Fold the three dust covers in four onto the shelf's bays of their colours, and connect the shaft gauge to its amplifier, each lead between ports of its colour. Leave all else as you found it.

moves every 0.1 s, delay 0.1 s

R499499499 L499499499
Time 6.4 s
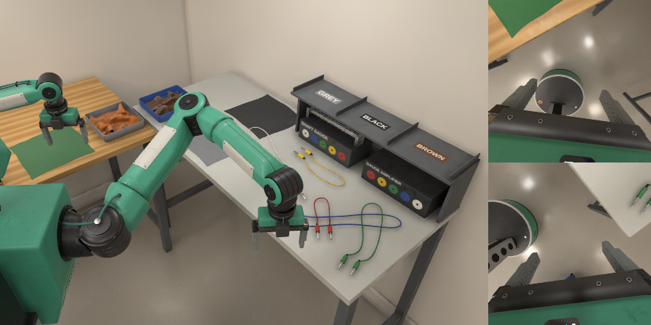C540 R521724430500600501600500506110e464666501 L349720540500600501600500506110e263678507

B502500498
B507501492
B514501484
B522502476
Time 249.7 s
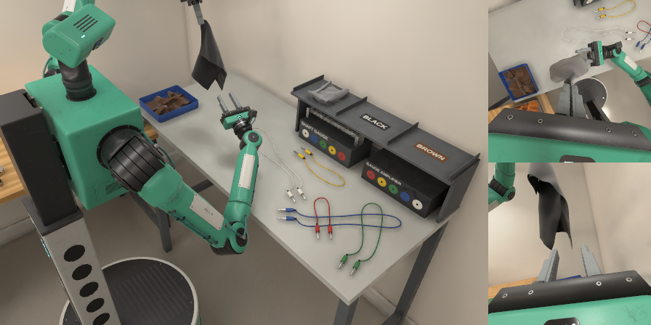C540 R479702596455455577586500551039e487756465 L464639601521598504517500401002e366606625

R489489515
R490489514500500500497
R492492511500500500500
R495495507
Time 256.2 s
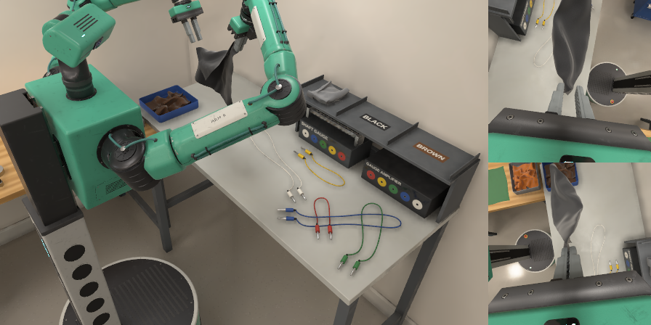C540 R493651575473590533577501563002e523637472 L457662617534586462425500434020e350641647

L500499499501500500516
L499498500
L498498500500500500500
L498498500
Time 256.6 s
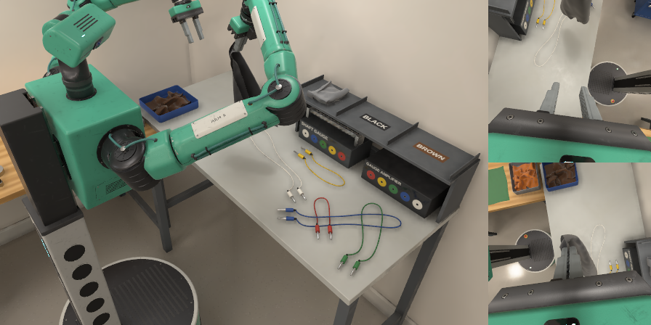C540 R493651575473590533577501563002e523637472 L457662618534587463425501434036e350641647

hold
hold
hold
hold
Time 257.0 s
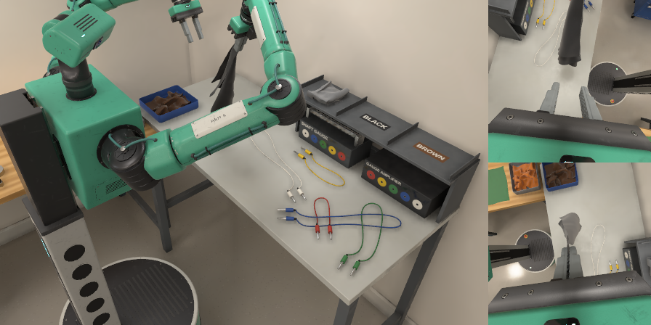C540 R493651575473590533577501563002e523637472 L457662618534586463425501434036e350641647

hold
L499499498
L499499498500500500503
R500499498499500499500 L498501500498501498500
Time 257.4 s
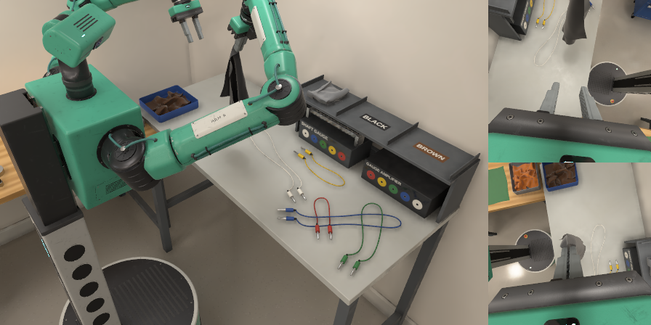C540 R493651575473590533577501563002e523637472 L457662618534586463425501434037e350641647

L497503502496501497503
R500498498498500498500e497495503 L494507506493501494500
R500498498497500497500e495492505 L492509508490502492505
R500497498496500496500 L490511510488503490500e480523504
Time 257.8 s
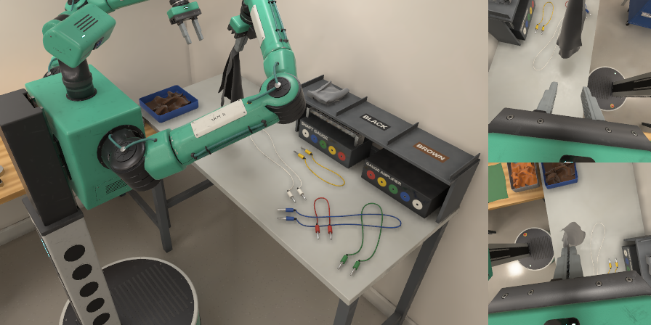C540 R494651575475592530577501563002e522636472 L456664620538581456424500435047e347645648

R500497497495500496500 L491511510488504490503
R501497497496499497500 L493514507488503490500
R501498497496499497500 L496517503487503490500
R501498497496500497500 L500521498487503491500
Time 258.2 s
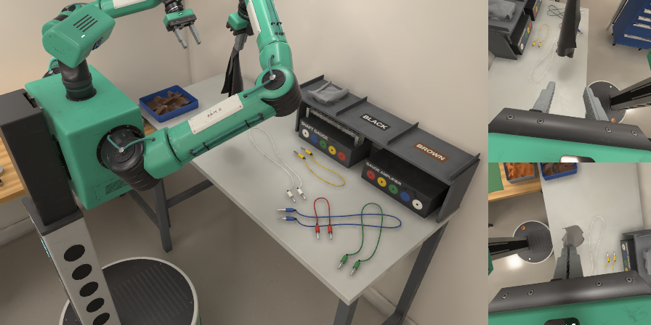C540 R494650575479595525577501564002e520632474 L452670624547566441421501439050e338655649

R500498497497500497500 L503524494487502491500
R500498497497500497500 L506526491487502491500
R500498497497500497500 L506527491486502490500
R500498497497500497500 L506527491486502490500
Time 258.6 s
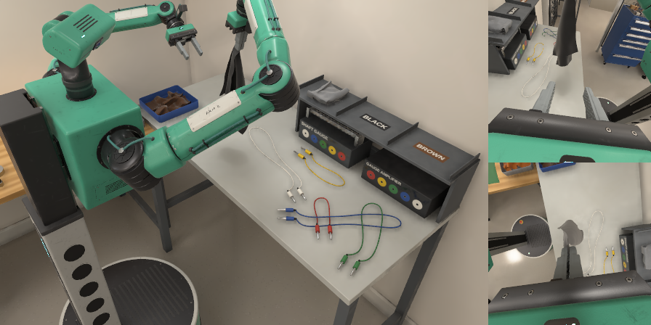C540 R494649574484597519577500563002e519630476 L454681622552546428419500442050e334666650

R501498497497500497500 L506528492487502491500e504534500
R501498497497500498500 L506527492487502491500e506540500
R501498498497500498500 L506527491486502491500e507544498
R500499498496499497500 L506526492487502491500e508545496
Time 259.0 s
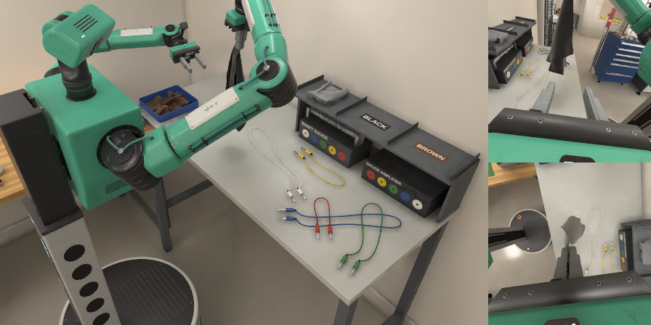C540 R494649574487598515578501563002e517628478 L457693619554524419417500444050e334680650

R500499498497499497500 L505523493488502492500e509541495
R500498497498500498500 L503518494491501493500e508533495
R500498497499500499500 L502511495494501496500e507522496
L501505496497500498500e505511498
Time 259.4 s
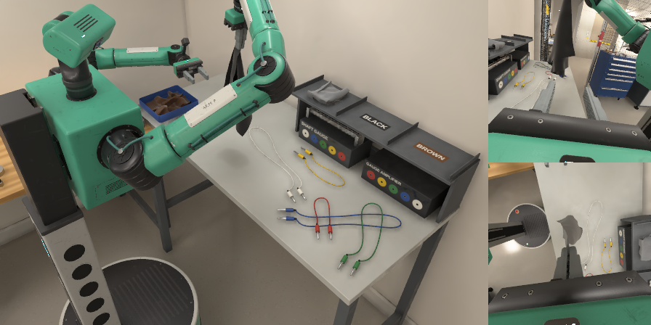C540 R495649574491599511577500563002e516626480 L458703617554505416416501446050e337696648

L500501498e503505499
hold
hold
hold
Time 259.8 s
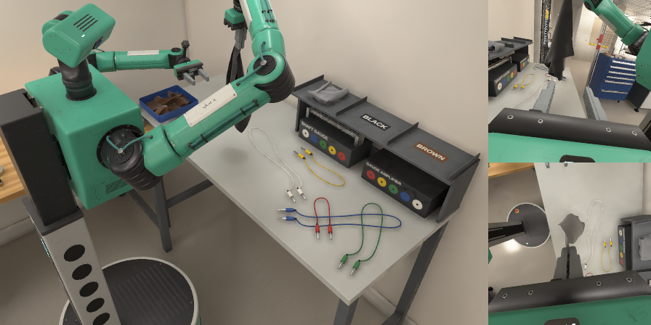C540 R495649574491599511577500564002e516626480 L459704616554503416416501446050e337699647

hold
R500499497
R501499497
hold
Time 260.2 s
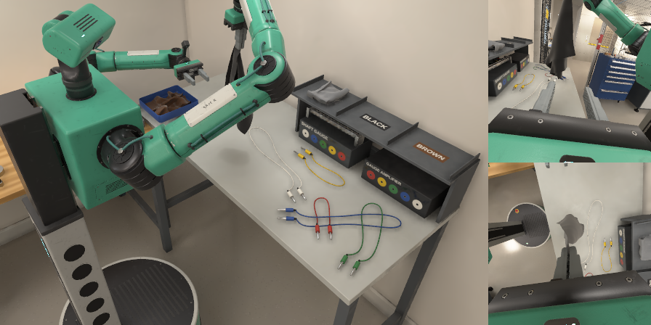C540 R495649573491599511577500564002e516626480 L459704616554503416416501446050e337699647

R500499498
hold
hold
hold
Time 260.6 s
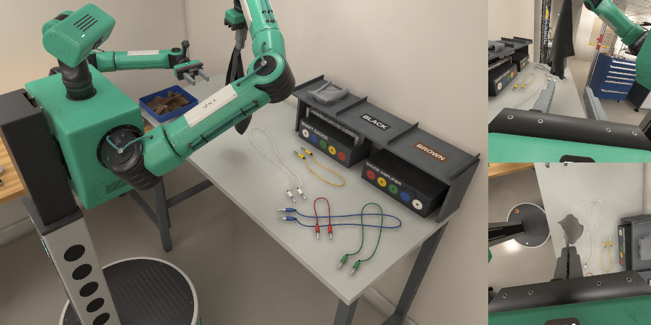C540 R495649573491599511577500564002e516626480 L459704616554503416416501446050e337699648

hold
hold
hold
hold
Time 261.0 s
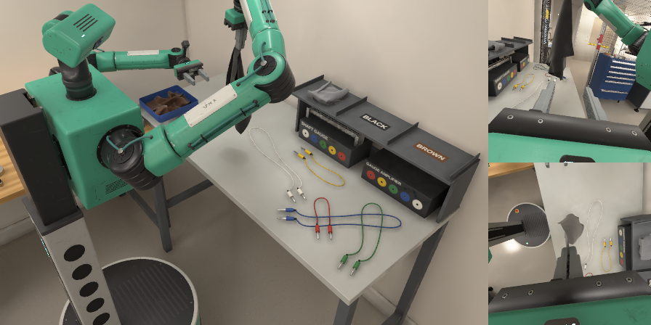C540 R495649573491599511577500564002e516626480 L459704616554503416416501446050e337699648

hold
R499499499500502500500 L500498497500499500500
R497499499500506500500 L501497496501498500500e500504499
R495499500500510500500 L502496494501495501500e497505498
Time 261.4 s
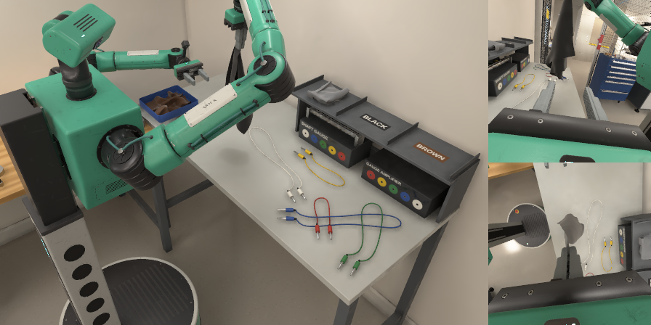C540 R495649574491599511579500562002e516626480 L459703616555503416416501445050e337699647

R493499501500513500500 L503495492501493501500e494504498
R492499502499515500500 L503494492501492502500e493502498
R492499503499516500500 L504494491501492502500e494502498
R492499503500517500500 L505494491501492501500e494500499
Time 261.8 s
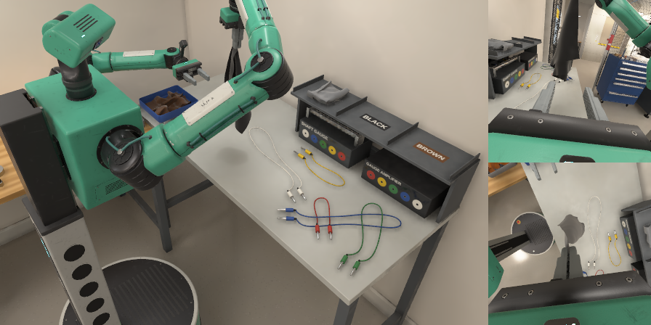C540 R492649575493599512589501545002e514624480 L460701614563505422422500437050e333700647

R493499502500517500500 L504495491502491501497e494500499
R493499502500517500500 L504494492502491502500e494499499
R492498502500517500500 L503494491501491502500e495500498
R492499502500517500500 L503494491501492501500e496499499
